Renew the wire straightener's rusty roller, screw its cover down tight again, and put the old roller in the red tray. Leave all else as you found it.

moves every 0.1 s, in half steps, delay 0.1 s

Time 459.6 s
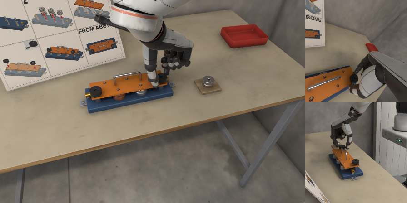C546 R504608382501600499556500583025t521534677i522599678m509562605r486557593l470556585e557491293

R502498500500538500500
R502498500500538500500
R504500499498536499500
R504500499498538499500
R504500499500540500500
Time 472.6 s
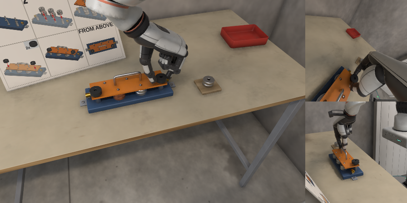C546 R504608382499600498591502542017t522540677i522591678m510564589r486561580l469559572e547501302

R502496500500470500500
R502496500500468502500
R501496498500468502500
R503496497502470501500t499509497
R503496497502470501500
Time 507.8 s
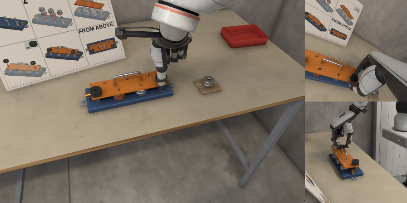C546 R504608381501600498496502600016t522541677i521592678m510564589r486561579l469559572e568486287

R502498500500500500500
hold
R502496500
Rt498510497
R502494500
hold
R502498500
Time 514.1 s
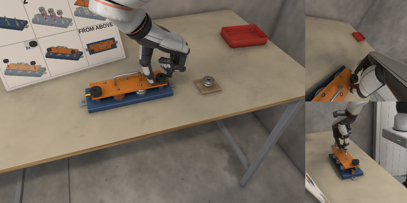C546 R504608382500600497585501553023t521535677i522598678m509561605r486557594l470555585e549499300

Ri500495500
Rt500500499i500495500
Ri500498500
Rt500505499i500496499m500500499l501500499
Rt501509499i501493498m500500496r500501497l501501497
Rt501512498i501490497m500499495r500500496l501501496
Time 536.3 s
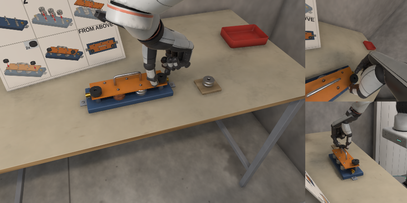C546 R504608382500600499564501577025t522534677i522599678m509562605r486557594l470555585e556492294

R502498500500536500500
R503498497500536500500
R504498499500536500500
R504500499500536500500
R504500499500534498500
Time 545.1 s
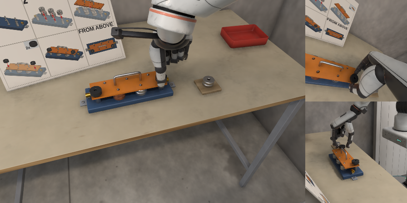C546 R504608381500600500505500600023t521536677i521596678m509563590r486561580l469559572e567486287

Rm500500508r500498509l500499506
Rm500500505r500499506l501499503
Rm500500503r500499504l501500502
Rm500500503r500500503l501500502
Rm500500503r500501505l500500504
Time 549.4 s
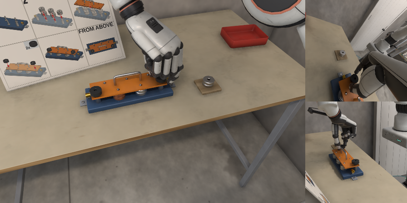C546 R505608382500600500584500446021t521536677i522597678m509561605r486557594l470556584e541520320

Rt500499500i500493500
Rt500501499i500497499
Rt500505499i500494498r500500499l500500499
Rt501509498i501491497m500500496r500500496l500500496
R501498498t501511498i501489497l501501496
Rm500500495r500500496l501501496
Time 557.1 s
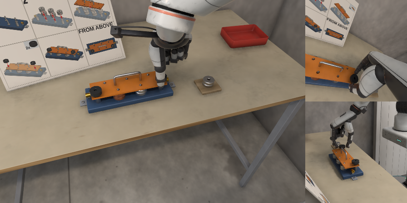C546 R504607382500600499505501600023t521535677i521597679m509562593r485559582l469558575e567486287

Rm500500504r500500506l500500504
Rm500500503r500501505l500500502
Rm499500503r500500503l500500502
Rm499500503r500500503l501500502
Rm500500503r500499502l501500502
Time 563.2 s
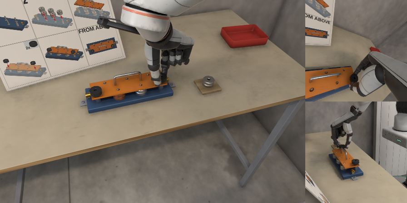C546 R504607381500600499541501591016t522541677i522592678m510564589r486560580l469559573e561489290

R503496497502464500500
R501496498500464502500
R502496500499468502500t498510497r499501499
R504496499500480502500
hold
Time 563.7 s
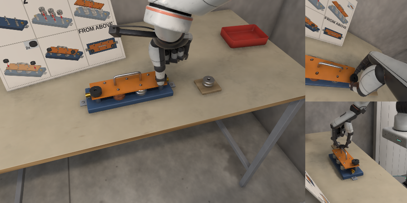C546 R505607381501600499507501600016t522541677i522592679m510564589r486560580l469559573e567486287

hold
R502498500500500500500
hold
R501496498
R504494499
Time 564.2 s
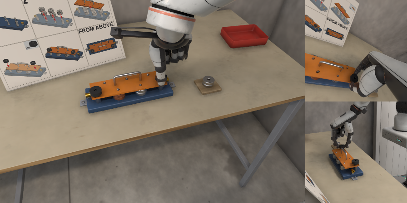C546 R504607381501600500505500600016t521541676i522592678m510564589r485560580l469559573e567486287

R504494499
R501498498
hold
hold
hold
hold
Rt501509498i501488497
hold
hold
hold
R504498499
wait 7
Rt500505499i501494499
Rt499500500i500499500
Rt500499500i500501500
Rt500498500i500501500
Rt500498500i500502500
Rt500497500i500503500
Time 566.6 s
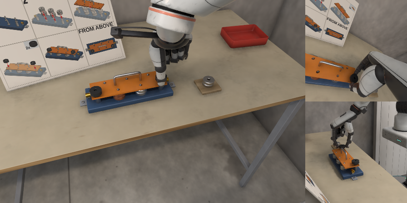C546 R505607381501600499505500600019t521538677i522594679m510564589r485560580l469559573e567486287

Rt500497500i500504500
Rt500498500m500499505r500499502l501498503
Ri500501499m500498510r500499505l501497504
Rm500497511r501496507l501498508
Rr500498509l500499505
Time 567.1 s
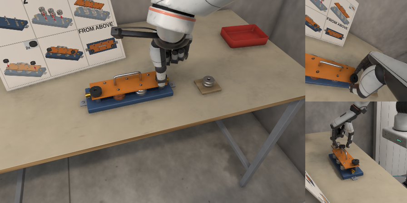C546 R505608381501600499505501600023t521536677i522597678m510562596r485559583l469557576e567486287

Rm499499505r500499506
Rr500501505l500500502
Rm499500503r500500503l501500502
Rm500501503r500500503l501500502
Rl501500502
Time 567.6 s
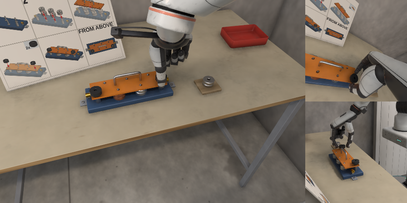C546 R505607381501600499505501600022t521535677i522598678m509560603r486557592l469556582e567486287

R502498500500508500500l501500502
R502498500500522500500m500501501
R500498500500532500500l500499501
R500500498500536500500
R502498500500536500500
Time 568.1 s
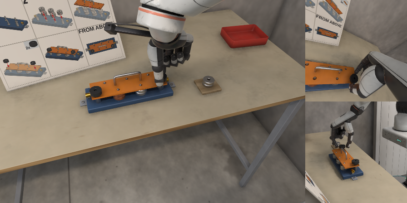C546 R504607381500600499520501598023t521535677i522598678m509561605r486557594l470556584e565487288

R502500500500536498500
R501500498500536498500
R501500498500538500500
R502498500500538500500
R502498500500536498500
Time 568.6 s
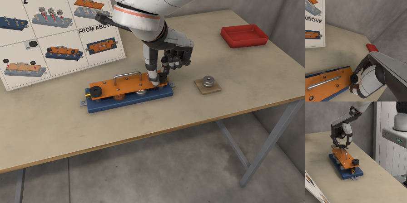C546 R504607382500600500555500583023t521535677i522598678m509561605r486557594l469555584e558490292

R501500498500536498500
R501500498500538500500
R502500500500538500500
R502500500498538499500
R502498500498538499500
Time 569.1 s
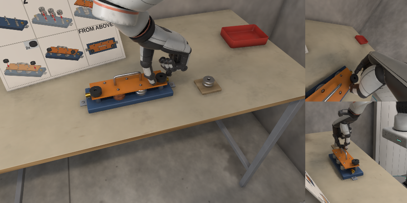C546 R504607382500600500581500558023t521535677i522598678m509561605r486557594l469555584e551496297

R502498501500538500500
R504498501500540500500
R504500499498540500500
R502500500498540500500
R504500499500540500500
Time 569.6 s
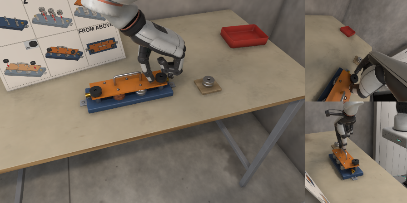C546 R504607382500600500596500527023t521535677i522598678m509561605r486557594l469555584e545503304

R504498501500542500500
R504498501498542500500
R502500500498542500500
R502500500500542500500
R504498501500546500500
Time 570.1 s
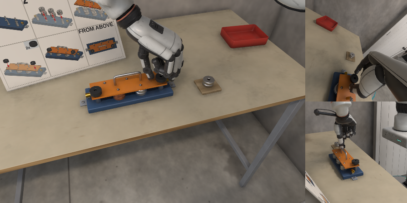C546 R504607382500600500599500483023t521535677i522598678m509561605r486557594l469555584e541512312

R504498501500548500500
R504500501499550502500
R502500500499540502500
hold
hold
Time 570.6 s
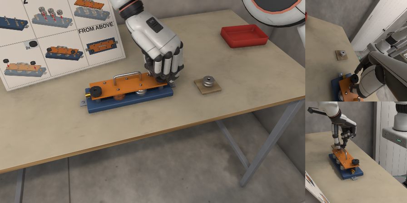C546 R504607383500600500584500445023t521535677i522598678m509561605r486557594l469555584e541520320

hold
R503498497500500500500
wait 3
Rt500505500i499496500
hold
Rt500505500i500496500
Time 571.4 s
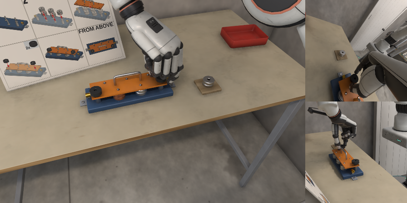C546 R505607382500600500584500446022t521536677i522597678m509561605r486557594l469555584e541520320

Rt500499500i500495500
Rt500499500i500495500
Ri500495500
Rt500504499i500498499
Rt501508498i501495498m500500497r500500497l501501498
Rt501511497i501491497m500499495r500500496l501501496
Rt501511498m500500495r500500496
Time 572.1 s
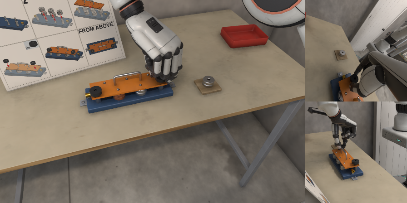C546 R505608382500600500584500446016t521539677i522592678m509562605r486557593l469555584e541520320

Ri501491498m500500495r500500496l501501496
Rm500500495r500500496l501501497
Rm500500496r500501496l501501497
Rm500500496r500501496l500501497
Rm500500496r500501496l500501497
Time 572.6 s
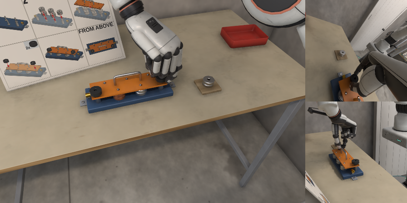C546 R504608382500600500584500446015t521540677i521591678m509562596r486557587l470557578e541520320

hold
Rm500501496r499501496l500501497
hold
hold
R502498500500488500500m500501498r500502498
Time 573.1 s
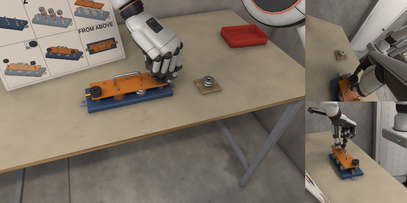C546 R504608382500600500584500446016t521540677i521591678m510562591r486559582l469559574e541520320

R502498500500468500500
R502498500500454500500
R504498499500450500500
R504496499500452500500
R502496500502454500500
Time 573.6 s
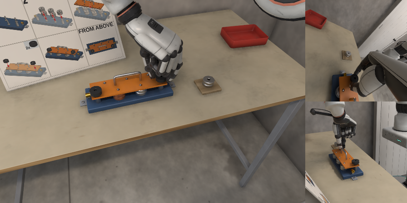C546 R504608382500600499596500473016t522540677i521592678m510564589r486560580l469559573e541515315

R501498498502456500500
R501496498502458500500
R502496500500460500500
R502496500500460500500
R501496498502458500500
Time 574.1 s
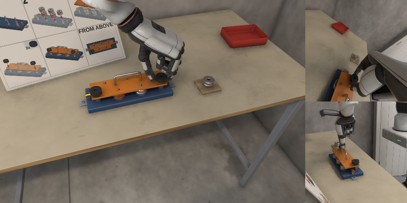C546 R504607382500600499599500514016t522540677i521592678m510564588r486560580l469559573e543506307

R501496498502460501500
R501496498500460502500
R502496500500460500500
R502496500502462500500
R501496498502462501500t499509498r499501499
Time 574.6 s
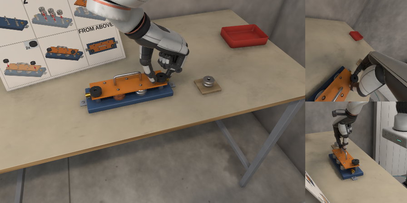C546 R504607382500600499586500551016t522541677i521592678m510564588r486560580l469559573e549498300

R503496497500462502500
R504496499500462500500
R502496500500462500500
R503496497500462502500
R503496497500464502500
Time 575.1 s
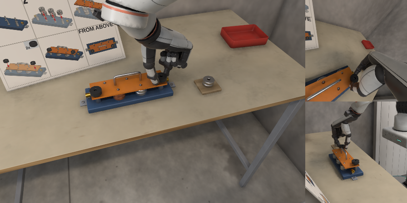C546 R504607382501600499562500579016t522541677i521592678m510564588r485561579l469559572e555493294

R503496497502464501500
R502496500500464502500
R504494499500464502500
R504494499500466502500
R502496500500466502500
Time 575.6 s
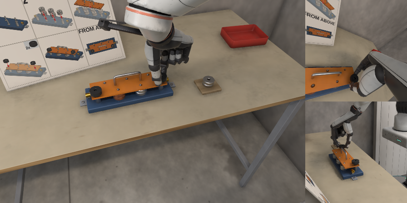C546 R504607381501600499534501594016t522541677i521592678m510564588r485561579l469559572e562488289

R502496500500464502500
R504496499500472502500
hold
hold
hold
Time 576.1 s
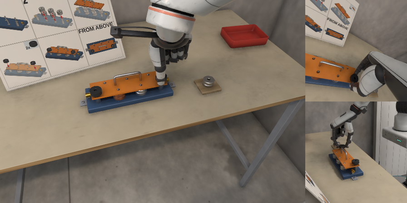C546 R504607381501600499505501600016t521541677i521592678m510564588r485561579l469559572e567486287

R502498500500500500500
hold
R501496498
hold
R503494497
R502498500
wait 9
R503498497
hold
hold
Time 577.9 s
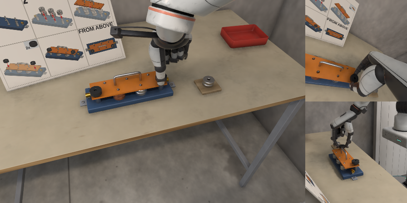C546 R504607381501600499505501600016t521541677i521592678m510564588r485561579l469559572e567486287

hold
R502498500
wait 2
Rt500507498i501493498
Rt500502499i500498499
Rt500499500i500501500l500500501
Rt500499500i500501500l500500501
Rt500498500i500502500l501500500
Rt500498500i500502500l501500500
Rt500497500i500503500
Rm500499506r500499502l500499502
Rm500498510r501497509l501497507
Rm499499512r500499507l501498505
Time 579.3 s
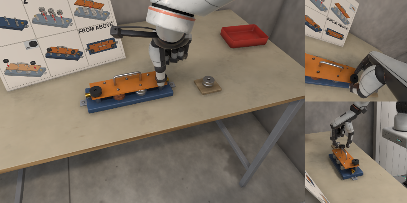C546 R504607381501600499505501600022t521536677i521597678m510563590r485561580l468559573e567486287

Rm499500507r500499504l502497505
Rm499500506r500500503l501498504
Rm500500503
Rm500500503r500500503
R502498500500502500500m500501502r500500503l501501502
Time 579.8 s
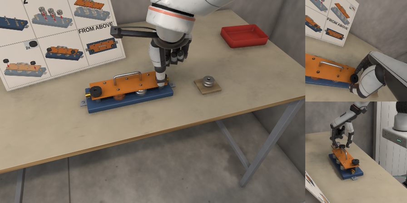C546 R504607381501600499505501600022t521536677i521598678m509561603r486558589l470554582e567486287

R502498500500516500500m500501502r500500503
R502498500500530500500r500500503l500501502
R501500498500534500500r500499502
R501500498500536500500l500500501
R502498500500536500500
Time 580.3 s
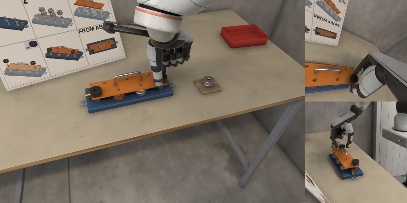C546 R504607381500600499523501597023t521536677i521598678m509562605r486558593l469555584e564487288

R502498500500536498500
R501500498500536498500
R501500498500536500500
R502498500500538500500
R502498500500538498500
